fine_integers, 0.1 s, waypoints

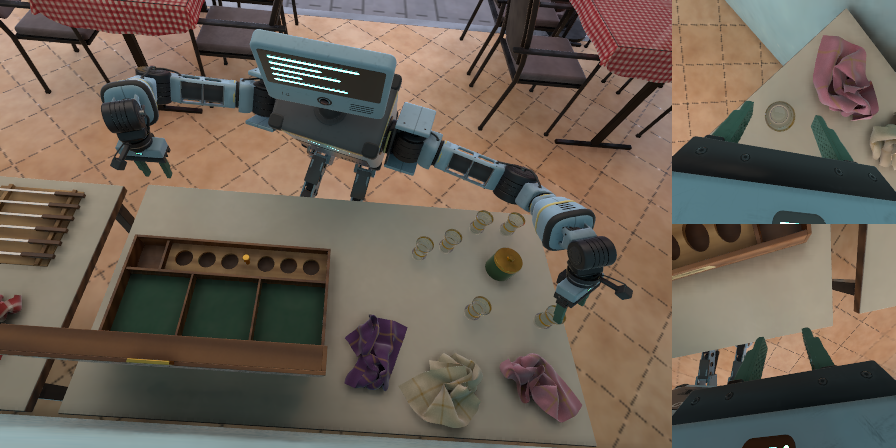R 492 -392 203, 0 0 -100, 29 -96 0, 50. L 443 788 143, 26 34 -91, 79 -62 -1, 82. Base. Camera 926 247 1022, -49 -12 -86, -34 94 6
49173,-39160,20315,-31055,-4639,49,4977,44310,78795,14263,-25996,-12614,-5730,8192,0,0,0

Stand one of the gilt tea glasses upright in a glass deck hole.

49150,-39156,20286,-30983,-4628,-22,4977,44371,79010,9857,-26085,-12677,-5732,7592,0,1,0
